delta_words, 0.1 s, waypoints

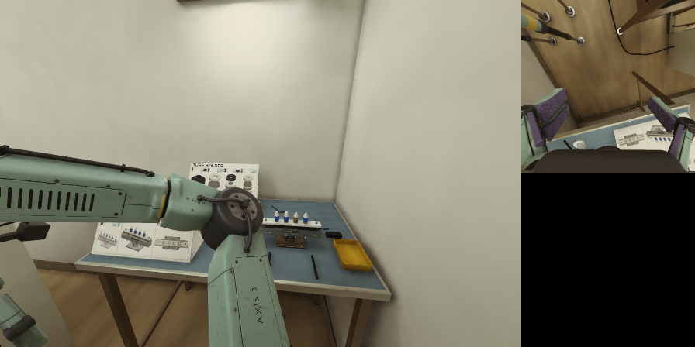R -363 287 160, -4 100 9, -93 -7 37, 120. Base. Head 14 18. Camera 532, 0 31 95, 100 0 0

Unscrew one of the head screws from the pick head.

R left 1 down 1 away 2 tipaway 0 B510508500
